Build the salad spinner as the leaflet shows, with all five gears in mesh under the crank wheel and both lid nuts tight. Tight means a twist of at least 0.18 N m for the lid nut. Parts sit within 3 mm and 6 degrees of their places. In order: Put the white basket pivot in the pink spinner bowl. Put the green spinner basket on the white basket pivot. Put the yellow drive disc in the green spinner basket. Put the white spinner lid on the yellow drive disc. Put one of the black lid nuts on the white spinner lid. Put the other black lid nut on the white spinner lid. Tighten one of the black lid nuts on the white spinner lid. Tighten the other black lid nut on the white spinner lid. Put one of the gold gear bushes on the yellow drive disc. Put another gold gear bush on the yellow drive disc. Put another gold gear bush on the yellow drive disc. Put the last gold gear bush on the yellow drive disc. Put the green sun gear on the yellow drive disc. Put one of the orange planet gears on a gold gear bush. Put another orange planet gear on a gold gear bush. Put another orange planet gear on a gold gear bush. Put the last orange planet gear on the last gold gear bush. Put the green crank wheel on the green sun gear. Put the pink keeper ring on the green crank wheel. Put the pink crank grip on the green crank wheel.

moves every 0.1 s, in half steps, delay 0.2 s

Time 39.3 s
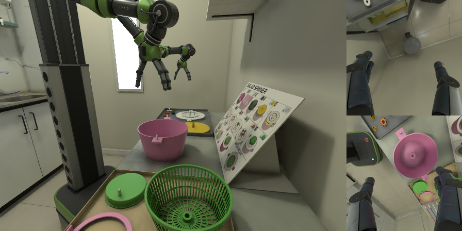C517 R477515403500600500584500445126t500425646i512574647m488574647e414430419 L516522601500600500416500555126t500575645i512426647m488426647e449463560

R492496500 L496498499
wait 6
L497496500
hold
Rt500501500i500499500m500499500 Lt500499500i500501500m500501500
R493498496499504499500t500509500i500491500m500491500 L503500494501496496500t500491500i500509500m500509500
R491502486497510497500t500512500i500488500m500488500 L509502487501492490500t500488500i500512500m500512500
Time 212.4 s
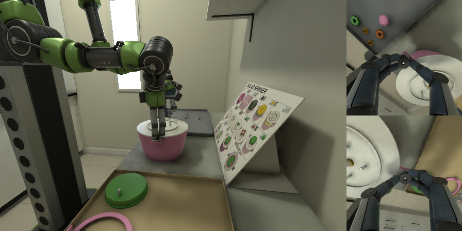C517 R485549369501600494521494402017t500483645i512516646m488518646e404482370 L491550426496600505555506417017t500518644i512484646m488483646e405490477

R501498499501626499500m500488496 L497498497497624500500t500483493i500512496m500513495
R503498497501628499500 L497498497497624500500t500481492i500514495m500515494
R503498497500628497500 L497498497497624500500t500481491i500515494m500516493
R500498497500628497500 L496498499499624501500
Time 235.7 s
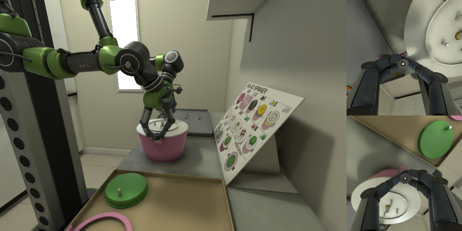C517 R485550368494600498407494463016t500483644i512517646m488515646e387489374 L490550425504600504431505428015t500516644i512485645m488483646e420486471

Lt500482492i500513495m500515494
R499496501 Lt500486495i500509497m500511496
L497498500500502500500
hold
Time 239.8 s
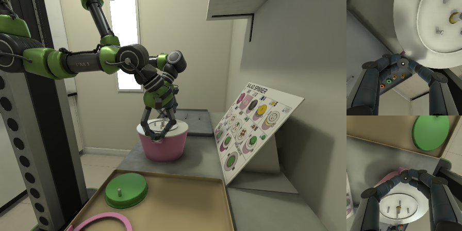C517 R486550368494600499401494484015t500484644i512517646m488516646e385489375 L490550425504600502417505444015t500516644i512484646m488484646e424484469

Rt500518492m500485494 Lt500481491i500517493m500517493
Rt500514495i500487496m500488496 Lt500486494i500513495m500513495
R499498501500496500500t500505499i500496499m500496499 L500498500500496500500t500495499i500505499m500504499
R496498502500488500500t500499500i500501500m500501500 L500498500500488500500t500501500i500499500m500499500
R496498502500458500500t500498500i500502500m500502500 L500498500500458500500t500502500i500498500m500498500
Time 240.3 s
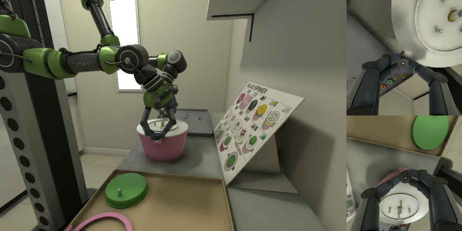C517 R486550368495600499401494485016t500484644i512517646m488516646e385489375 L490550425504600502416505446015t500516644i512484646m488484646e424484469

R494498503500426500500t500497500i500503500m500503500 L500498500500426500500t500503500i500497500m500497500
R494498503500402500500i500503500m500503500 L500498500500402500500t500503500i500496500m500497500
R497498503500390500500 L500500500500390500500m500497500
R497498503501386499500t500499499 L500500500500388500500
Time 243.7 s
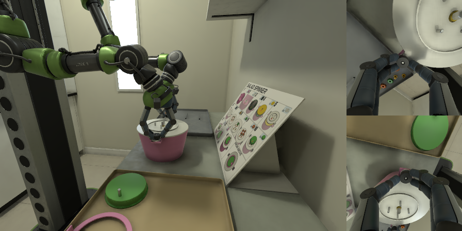C517 R486550368495600498401495484020t500482644i512520646m488519646e385489375 L490550426504600503417505445019t500518644i512480647m488483646e424484469

R499498501500488500500 L500498500500488500500i500498500
R499498501500478500500i500499499 L500498500500476500500i500499500
R496500502501454501500 L499500501500446500500t500502500m500498500
R496500502501428501500 L500500500500412500500t500503501
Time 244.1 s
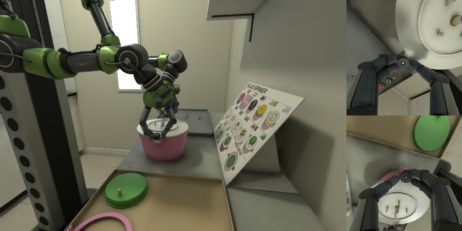C517 R486550369495600498402495478024t500481644i512522646m488521646e385489375 L491550425503600503420504440024t500520644i512477647m488480646e424484469

R496498502500408500500 L499500501500388500500t500503501m500498501
R497498503500400500500 L500498500500384500500t500503501
R499498501501396499500t500497501i500501501m500501500 L499500499499416499500m500499500
R499498501503402500500i500502501m500502500 L499500499499454499500t500502501
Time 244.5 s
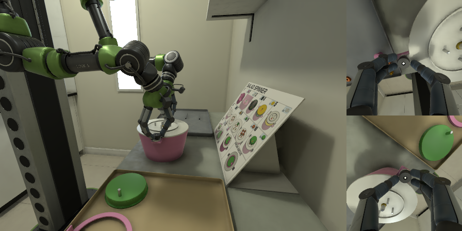C517 R485550369495600496419494442023t500481644i512521645m488521646e387488374 L491550425501600505457505410027t500522645i512477647m488478646e420486472

R500498503503430500500t500497501 Lt500502501
R499498501501462501500t500498501
R499498501t500498500
R499498501500496500500t500498500
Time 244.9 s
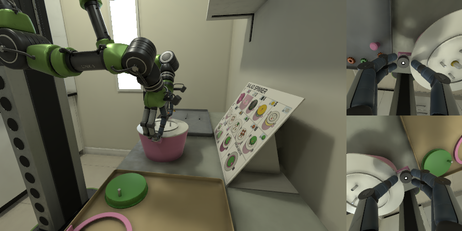C517 R485550369498600495456495410028t500478645i512522646m488523646e393487372 L491550425500600505484504401029t500523645i512477647m488477646e415488474

Lt500502500
hold
Rt500508500i500492500m500493500 Lt500496500i500505500m500508500
Rt500502500i500499500m500499500 Lt500491500m500510500
Rt500509497i500493498m500493498 Li500505500m500504500
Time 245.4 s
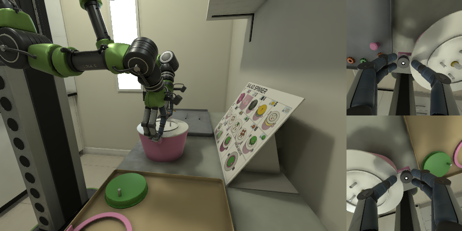C517 R485550369498600495460494409030t500476645i512522646m488523646e394486371 L491550425500600504484504401029t500524645i512477647m488477646e414488474

R497498500500502500500t500514493i500488495m500489496 Lt500495500i500505500
Rt500520490i500483493m500484494 L499500501500502500500t500499500i500501500m500502500
R499498501t500516493 Lt500492497i500508497m500510497
R499498501500502500500t500517493i500483494m500485495 Lt500483492i500515494m500517494
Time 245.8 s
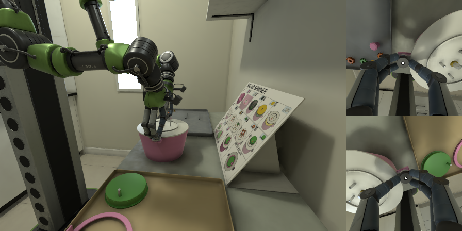C517 R485550369498600495459494409017t500484643i512518645m488518645e394486371 L491550425500600504484504401019t500517646i512481647m488481647e414488474

L499500501500502500500t500477488i500519492m500521491
R499496501500508500500 L499500501501510499500m500519492
R500496500499518499500 L497498500501522499500m500519492
R500496500499530499500 L496498502500532500500
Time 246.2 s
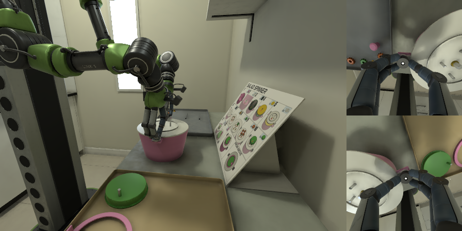C517 R485550369497600495458494409016t500485642i512518645m488517645e394486371 L491550425500600504483504402015t500516644i512483646m488484646e414488474

R500498500500536500500 L496498502500538500500t500479490i500518493
R500498500501538499500 L497498503500540500500
R500498500501538499500 L499498501500540500500
R500498500500538497500 L499498501500540500500
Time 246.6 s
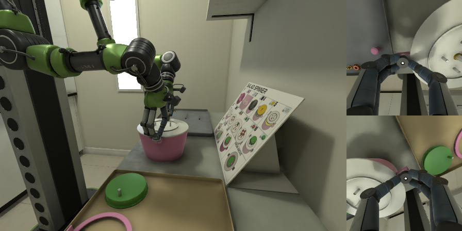C517 R485550369497600495444494417016t500485643i512517645m488517645e392487372 L491550425502600505466505406014t500516644i512482646m488485646e416487473

R500498500499538499500 L500498500500542500500
R500498500500538500500 L497498500500542500500i500520492m500515494
R501496499500538500500 L497498500499542501500
R501496499500538500500 L497498500499542501500
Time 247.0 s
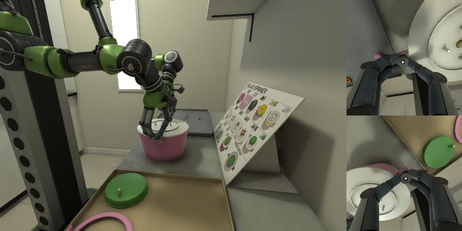C517 R485550369496600496428494431015t500485643i512517645m488517645e390488373 L491550425503600504445505416014t500515644i512481647m488487646e419486472

R500496500499538499500 L497498500500542500500
R500498500500538497500m500484494 L497498500500534500500
R500498500500538497500 L497498500500522500500
R500496500501538499500 Li500523491
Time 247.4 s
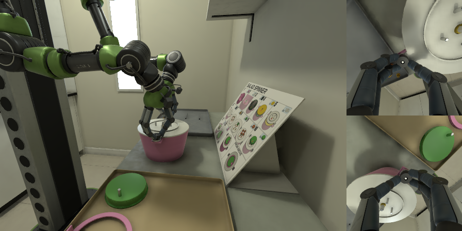C517 R486550368495600497415494448015t500485643i512517646m488517645e388488373 L491550425504600503428505431014t500515644i512481647m488487646e422485470

R500496500500538500500
R499498501500532500500
R499498501 Lt500481491i500524490m500511495
hold
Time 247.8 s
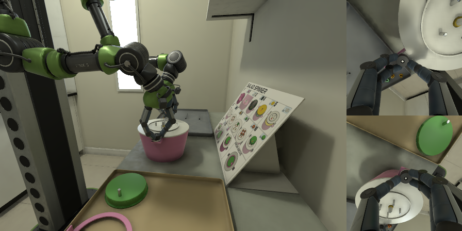C517 R486550368495600498406494468015t500485643i512517646m488517645e386489374 L491550426504600503423505436012t500514644i512480647m488489645e423484470

hold
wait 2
R499496501500504500500
R499496501500508500500
R497496500500516500500
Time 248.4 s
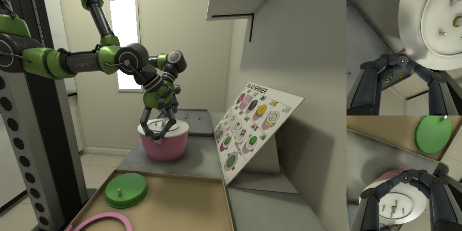C517 R486550368495600498404495473015t500485643i512517646m488517645e386489374 L491550426504600503423505437012t500514644i512480647m488489645e423484470

R497498500500524500500
hold
R499498501500512500500
Li500525489m500510496
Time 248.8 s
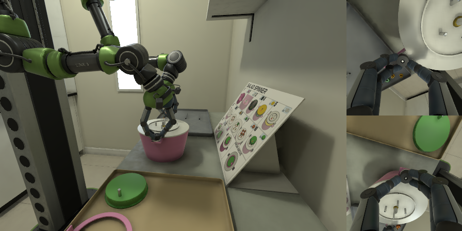C517 R486550368495600499402494480015t500485643i512517646m488517645e385489375 L491550426504600503423505437012t500514644i512480647m488489645e423484470

hold
hold
R499496501500492500500t500515494 L503498497500498500500t500486494i500519492m500508497
R497496503500482500500 L507498495500496500500t500495498i500507498m500503499
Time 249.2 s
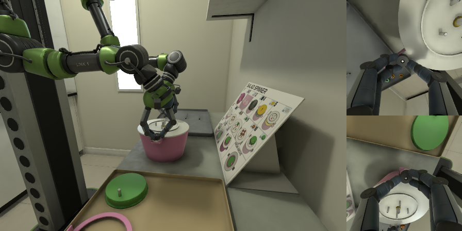C517 R486550368494600499401494485015t500485643i512517646m488517645e385489375 L491550426504600503423505437012t500514644i512480647m488489645e424484470

R497498503500474500500 L507498495500494500500t500501500i500499500m500499500
R497498503500474500500 L504498496500492500500t500502500i500498500m500498500
R499498501501480499500 L501498496500492500500t500503500i500497500m500498499
L500498497499492499500t500504500i500497500m500497499
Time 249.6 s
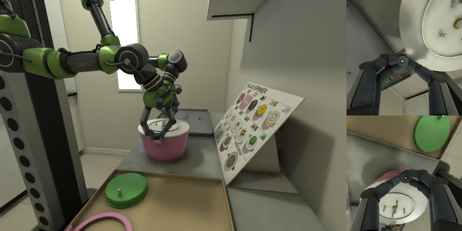C517 R486550368495600498403494475015t500485643i512517646m488516645e385489374 L492550425503600504424505435016t500516644i512478647m488487646e424484469

L500498497499488499500t500506501i500497500m500492500
L501498499500478500500m500490500
L501498499500454500500t500504501i500500499m500490501
L500500500500436500500t500503501i500502500
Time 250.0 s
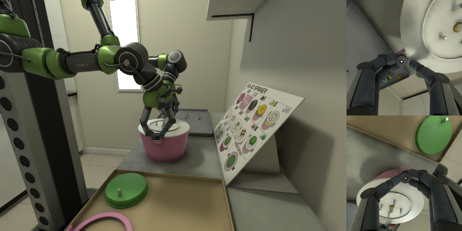C517 R486550368495600498405495469015t500484643i512517646m488516645e386489374 L492550425504600503428505431025t500520644i512475647m488482646e424484469

L497500503500444500500i500502500m500499501
Lt500502501i500502500m500502501
Lt500502501
Lm500502500
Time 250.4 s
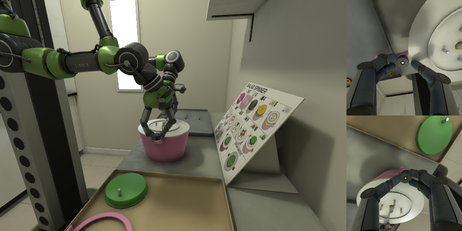C517 R486550368495600498405495469015t500484643i512517646m488516645e386489374 L492550425502600505451505413031t500523645i512476647m488475647e421486471

hold
hold
R499498501500502500500 L500500500t500496500i500505500m500506500
L503498500t500495500
R499498501500504500500 L503498500500502500500i500505500
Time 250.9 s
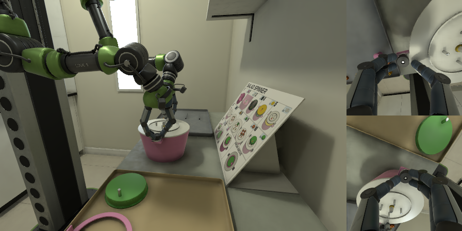C517 R486550368495600498405495469015t500484643i512517646m488516645e386489374 L492550425502600504454505411030t500524645i512477647m488477647e420486472

R499498501500506500500 Lt500495500i500506500m500505500
Rt500511496i500488495m500489495 Lt500498499i500503499m500502499
Rt500509497i500489496m500491496 L497498500500502500500t500490496i500508497m500509497
Rt500511497i500488496m500490496 Lt500482491i500514494m500515494
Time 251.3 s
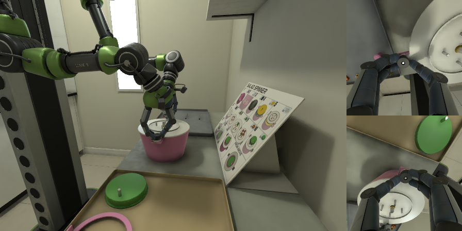C517 R486550368495600499404495472015t500484643i512517646m488516645e386489374 L493550425502600504453505412019t500519646i512482647m488482647e421486471

Rt500513495i500486495m500488495 L497498500500504500500t500480490i500516493m500516493
Rt500516493i500485494m500486494 L499498501499516499500t500480491i500517493m500517493
Rt500517492i500483493m500485493 L499496501499526499500
Rt500514494i500485495m500487495 L499496501499536499500t500481491
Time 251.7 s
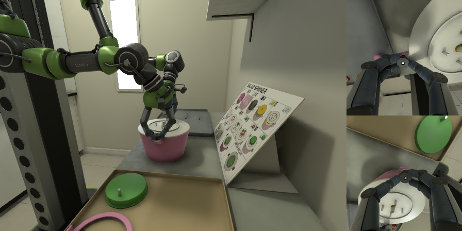C517 R486550368495600499404495472016t500484644i512517646m488516645e385489374 L493550425502600504452505413015t500516644i512483646m488484646e421486471

Rt500509497i500489496m500490496 L497496500500538500500
L497496500500540500500t500483493i500515494m500514494
L497498500500540500500t500481492i500518493m500515494
Rt500512495i500487495m500489495 L497498500500542500500t500482492
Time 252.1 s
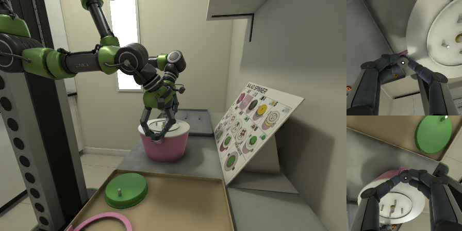C517 R486550368495600499404495472016t500484643i512518646m488516645e385489374 L493550425503600504436505424014t500516643i512482646m488486646e423485470

Rt500515493i500485494m500487494 L497498500500540500500i500520492
Rt500517492i500483493m500485493 L497498497500530500500m500514494
Rt500516493m500485494 Lt500482492i500522491m500514494
L497498497
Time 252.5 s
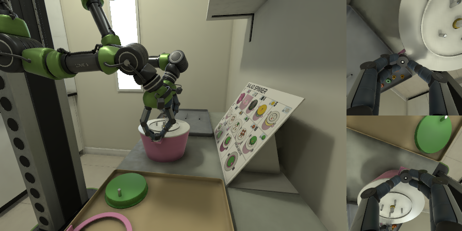C517 R486550368495600499404495472015t500485643i512518646m488516645e385489374 L493550425504600503420505440014t500515643i512481647m488487645e425484469

hold
Li500524490
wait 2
L498498496500498500500t500491497i500513496m500506498
L498498496500496500500t500499500i500501500m500500501
L500498494t500501500i500499500m500499500
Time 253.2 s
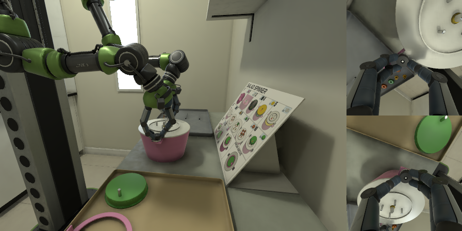C517 R486550368495600498404495472015t500485643i512518646m488516645e385489374 L493550425504600503418505444013t500514643i512480647m488488645e426483468

L501498496t500503500i500498500m500498500
L504498496t500504500i500497500m500497499
L506498497497502500500
L506498497
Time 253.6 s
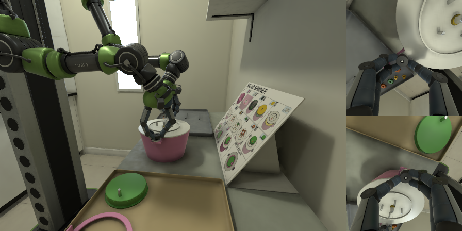C517 R486550368495600498404495472015t500485643i512518646m488516645e385489374 L493550425504600503419505442018t500516644i512477647m488485646e426483468

L503498497500504500500i500499499m500500499
L501498499m500500499
hold
hold
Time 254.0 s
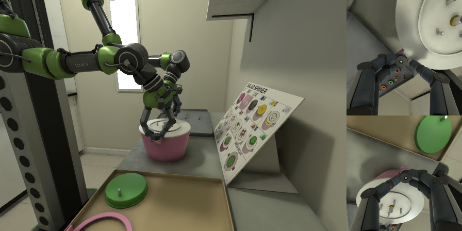C517 R486550368495600499404495472015t500485643i512518646m488516645e385489374 L494550425504600503418504443023t500519644i512475647m488482646e427482468

hold
L500498500499498499500t500504500i500499500m500494500
L501498499t500505501i500500501m500492500
Lt500505501m500492500
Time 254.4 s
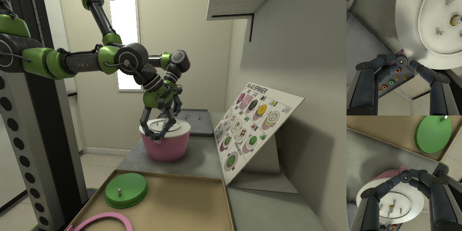C517 R486550368495600499404495472015t500485643i512518646m488516645e385489374 L494550425504600503417505444024t500520644i512475646m488481645e428482468

L503498500500502500500t500504501i500501500m500496501
L504498501m500499501
L507498501500500500500m500501501
Lt500501501
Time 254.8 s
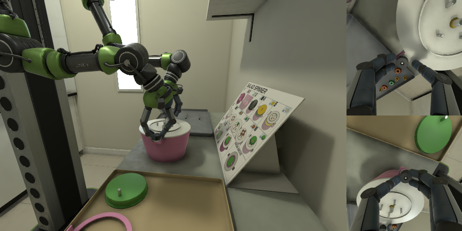C517 R486550368495600499404495472015t500485643i512518646m488516645e385489374 L495550424504600503417505444033t500525645i512475647m488474646e428482468

hold
hold
L499498501
hold
hold
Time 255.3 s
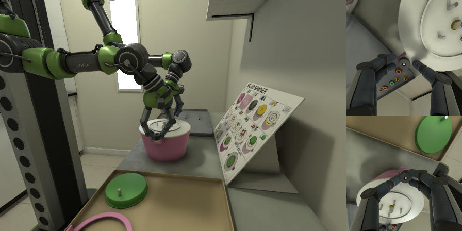C517 R486550368495600499404495472015t500485643i512518646m488516645e385489374 L496550424504600503418505443034t500526646i512475647m488475646e429482467

L496498502t500491500i500508500m500508500
L493498502t500496499i500502500m500502500
Lt500489496i500508498m500508498
Lt500481492i500515495m500515495
Lt500497501i500504501m500504501
Lt500503502i500498501m500498501
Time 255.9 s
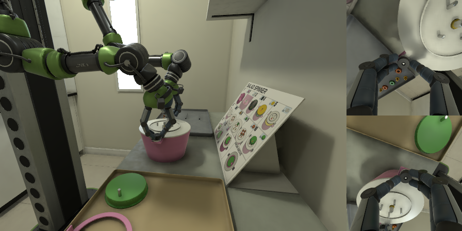C517 R486550368495600499404495472015t500485643i512518646m488516645e385489374 L495550424504600503418505443021t500519644i512481646m488480646e429482467

Lt500494498i500504498m500505498
Lt500484492i500512495m500513495
R500498500500498500500 L496500502500498500500t500479489i500516493m500517493
R503498500500496500500 L496498502500496500500t500481491i500514495
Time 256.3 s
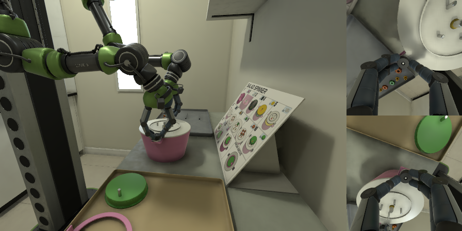C517 R486550368495600499404495472015t500485643i512518646m488516645e385489374 L495550424504600503418505443018t500518644i512483646m488482646e428482467

R508498500499492499500 L493498502500492500500t500481492i500515495m500517494
R513496498499488499500 L492498503500490500500t500481492
R518496498500484500500 L489498503500486500500
R523496499500482500500 L487498502500482500500t500481491
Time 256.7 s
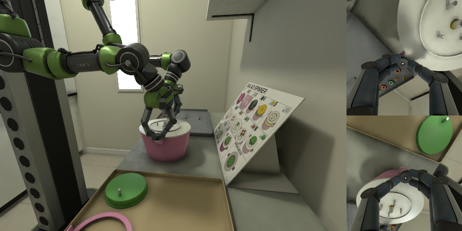C517 R487550368495600498405495470015t500485643i512518646m488516645e386489374 L494550424504600503419505441015t500516643i512485645m488483645e428482468

R523498499500480500500 L485498502500482500500
R523498499500482500500 L485498502500482500500
R518498501500484500500 L486498501500486500500
R513496501500488500500 L490498502500488500500
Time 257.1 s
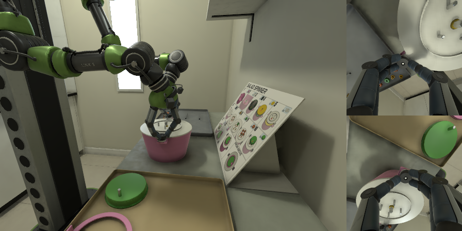C517 R491550368495600498408495460015t500485643i512517646m488516645e390488373 L493550425504600503425505434015t500516643i512485645m488483646e425484469

hold
R503498500 L496498502
hold
hold
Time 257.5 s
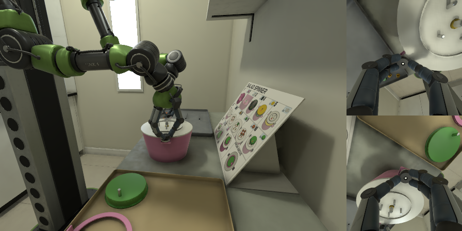C517 R493550368495600497411495455015t500485643i512517646m488516645e394486373 L492550425503600504430505429015t500516643i512485645m488483646e423485470

hold
L497498500500510500500
L497498500500520500500
L497498500500528500500
L497498500499532501500
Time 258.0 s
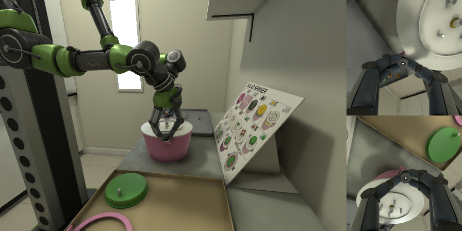C517 R493550368495600497411495454015t500485643i512517646m488516645e394486373 L491550425504600504428505431015t500516643i512485645m488483646e423485470

L497498497499534501500
L497498497500534500500
L497498497500534500500
L497498497499530499500
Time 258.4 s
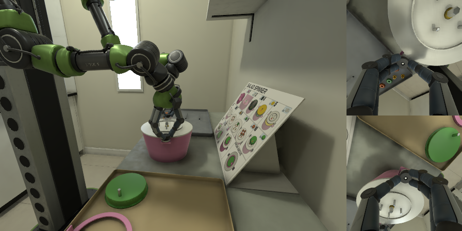C517 R493550368495600497411495454015t500485643i512518646m488516645e394486373 L491550425504600503417505444015t500516643i512485646m488483646e425484468

L497498497500522500500
hold
hold
hold
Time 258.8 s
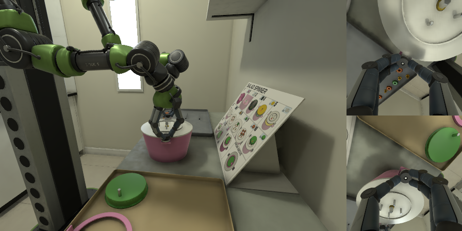C517 R493550368495600497411495454015t500485643i512518646m488516645e394486373 L491550425504600502410505457015t500516643i512484646m488483646e426483467

hold
L499498499
Lt500482492i500516493m500517493
R497498503500504500500 L499498499497496500500
R499496504500510500500 L499498499497490500500
R499498504500520500500 L499498499499484499500
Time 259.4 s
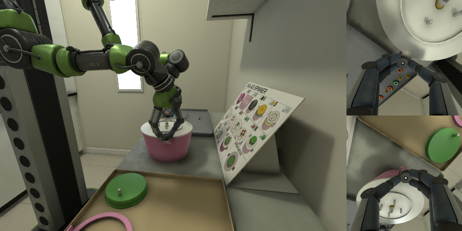C517 R493550367495600497411495455015t500485643i512518646m488516645e394486373 L491550424504600503409505458015t500516643i512484646m488483646e427483467

R499498504500530500500i500482492m500486494 L500498497500482500500
R499498504500536500500 L499498499500486500500
R499498504500538500500
R499498504501540499500
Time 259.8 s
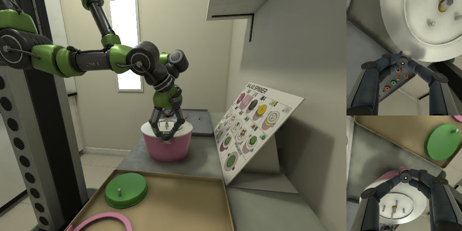C517 R493550367495600498407495463015t500485643i512518646m488516645e394487373 L491550424504600503413505452015t500516643i512484646m488483646e426483468

R499498504501538499500
R500498506500530500500
R499496507500518500500
hold
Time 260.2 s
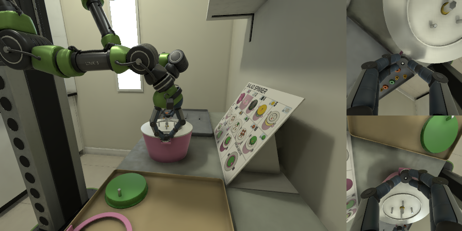C517 R493550367495600499402495484015t500485643i512517645m488516645e392487374 L491550424504600503414505449015t500516643i512484646m488483646e426483468

L499498499
hold
hold
R499498504500494500500 L497498500t500488495i500511496m500512496
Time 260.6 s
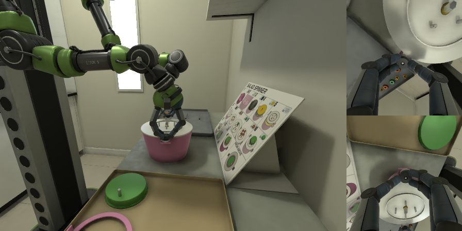C517 R493550367495600499401495490015t500485643i512517645m488516645e392487374 L491550424504600503414505449015t500516643i512484646m488483646e426483468

R499498504500484500500 Lt500497499i500503499m500503499
R499498504500476500500 L499498501t500501500i500499500m500499500
R499498504501474499500 Lt500502500i500498500m500498500
R499498501501480499500 Lt500503500i500497500m500497500
R499498501 Lt500503500i500497500m500497500
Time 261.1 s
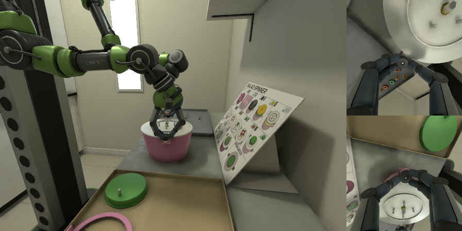C517 R493550367495600498402494483015t500485643i512517645m488516645e393487374 L491550424504600503414505449017t500517643i512483646m488481646e426483468

R499498501500496500500 Lt500503500i500497500
Rt500510496i500486495m500492497 L497498503500498500500
Rt500509497i500487495m500493498 L499498501500492500500t500503501i500497500m500498500
L499500501500482500500t500503501i500497500
